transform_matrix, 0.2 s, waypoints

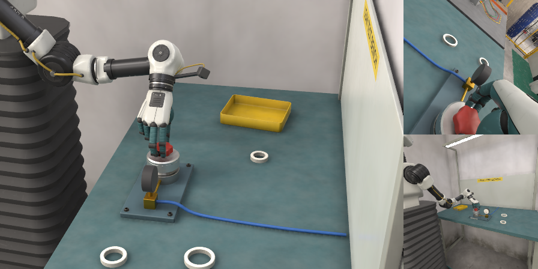R 541 -268 952, 0 1 -100, 3 -100 -1, 41, tips 16 20 124, 23 76 125, 5 75 125, -10 40 60, -21 40 54. Base. Camera 926 -1488 1679, -20 86 -48, 97 23 0
matrix: 1.000 0.032 0.000 0.541 0.032 -0.999 0.008 -0.268 0.000 -0.008 -1.000 0.952; gripper: 0.041; thumb: 0.016 0.020 0.124; index: 0.023 0.076 0.125; middle: 0.005 0.075 0.125; ring: -0.010 0.040 0.060; little: -0.021 0.040 0.054
base: 0.000 0.000 0.000

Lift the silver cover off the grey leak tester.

matrix: 0.863 0.505 -0.001 0.540 0.505 -0.863 0.001 -0.268 -0.001 -0.001 -1.000 0.951; gripper: 0.026; thumb: 0.019 0.057 0.111; index: 0.021 0.053 0.120; middle: 0.005 0.056 0.118; ring: -0.010 0.041 0.057; little: -0.021 0.040 0.052
